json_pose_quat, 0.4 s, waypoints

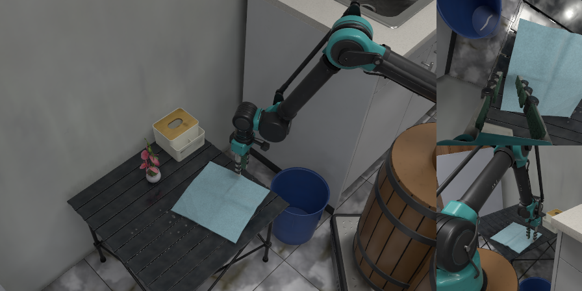R 397 622 484, -5 2 -100, -84 53 5, 32. Camera -718 691 1897, 65 1 -76, 1 -100 0
{"arm": {"position": [0.397, 0.622, 0.484], "rotation": [0.015, 0.482, -0.876, -0.022], "gripper": 0.032}}

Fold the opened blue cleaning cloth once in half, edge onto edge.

{"arm": {"position": [0.398, 0.624, 0.475], "rotation": [0.015, 0.486, -0.873, -0.021]}}
